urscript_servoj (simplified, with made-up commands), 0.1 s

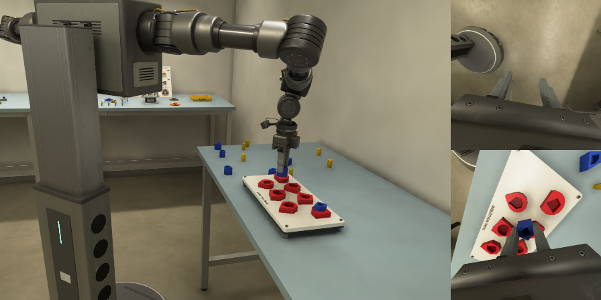R joints 78 96 -109 116 -61 -12 21, 251 -574 964, 0 -1 -100, 100 -7 0, 29. L joints 90 78 -110 122 -73 -10 75, 344 479 1005, 0 0 -100, 84 54 0, 56. Torso joints 889. Base. Camera -783 -839 1357, 86 40 -31, 43 -90 4
right: servoj([1.3656, 1.6671, -1.9109, 2.0175, -1.0703, -0.2128, 0.3664])
right: rq_move(188)
left: servoj([1.5637, 1.3604, -1.9123, 2.1209, -1.2757, -0.1807, 1.3034])
left: rq_move(126)
set_torso([0.889])
set_base([0.000, 0.000, 0.0000])

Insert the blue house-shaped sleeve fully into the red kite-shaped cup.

right: servoj([1.4162, 1.8337, -1.9705, 2.0409, -1.0609, -0.2068, 0.3662])
right: rq_move(197)
left: servoj([1.5949, 1.3584, -1.9477, 2.1229, -1.2683, -0.1785, 1.3056])
set_base([0.000, 0.000, -0.0004])
